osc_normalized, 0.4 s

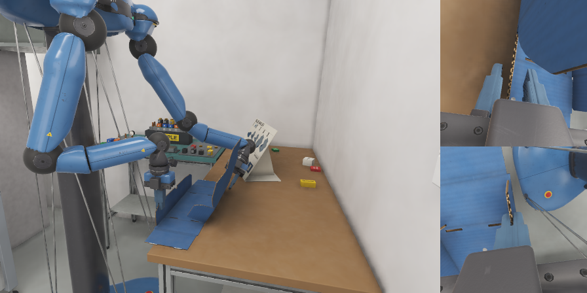R 242 -112 67, 0 0 -100, -99 11 0, 2. L 459 169 44, -40 -66 -64, -90 14 42, 30. Base. Camera 513 -944 507, -8 96 -25, 100 9 3

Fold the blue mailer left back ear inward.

[0.000, 0.000, 0.000, 0.000, 0.000, 0.000, 1.00, -0.032, -0.058, -0.059, 0.000, 0.000, 0.000, 0.37, 0.000, 0.000, 0.000]
